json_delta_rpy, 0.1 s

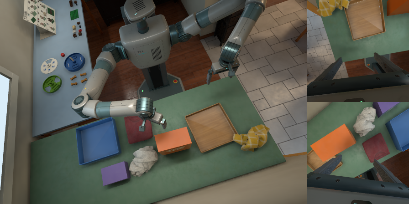R 582 -90 311, -1 -1 -100, -62 -79 1, 128. L 426 361 296, 0 0 -100, 0 -100 0, 128. Base. Camera 870 -8 1244, -40 -5 -91, 23 96 -16

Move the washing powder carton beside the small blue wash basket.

{"right": {"position": {"x": 6.4, "y": 5.4, "z": 0.2}, "rotation": {"roll": 0.0, "pitch": 0.0, "yaw": -3.6}}}
